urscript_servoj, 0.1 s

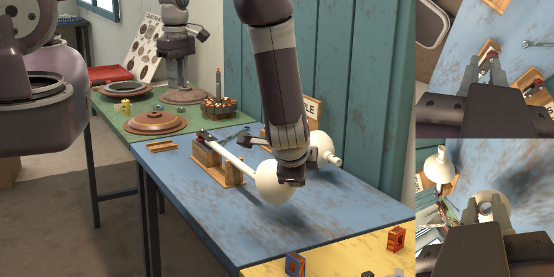R joints -9 70 13 85 -59 -39 101, 545 13 935, 39 61 -69, -32 -61 -72, 25. L joints 38 37 28 83 0 32 82, 400 451 1034, 0 0 -100, 87 50 -1, 21. Torso joints 885. Camera 125 -855 1368, 25 90 -35, 96 -27 -2
servoj([-0.1604, 1.2274, 0.2199, 1.4864, -1.0238, -0.6894, 1.7576]) # right
rq_move(186) # right
servoj([0.6579, 0.6498, 0.4866, 1.4489, 0.0016, 0.5595, 1.4354]) # left
rq_move(198) # left
set_torso([0.885])

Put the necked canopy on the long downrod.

servoj([-0.1320, 1.2608, 0.2236, 1.4962, -1.0526, -0.7873, 1.8855]) # right
rq_move(255) # right
